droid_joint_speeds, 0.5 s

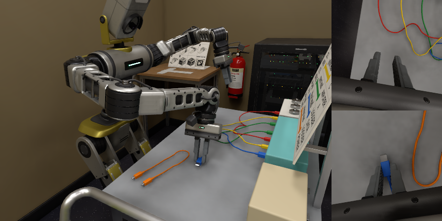R joints 85 23 -96 92 78 -97 153, 457 -123 867, 3 -28 -96, -99 -10 0, 15. L joints 130 69 -117 120 95 -82 49, 415 294 1028, 29 1 -96, 1 -100 -1, 25. Torso joints 381. Base. Camera 701 -727 1292, -49 79 -37, 86 51 -3

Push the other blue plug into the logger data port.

[0.07, 0.04, 0.05, 0.04, 0.04, -0.06, -0.09, 1.00, 0.00, 0.00, 0.00, 0.00, 0.00, 0.00, 0.00, 0.77, 0.000, 0.000, 0.000, 0.000]
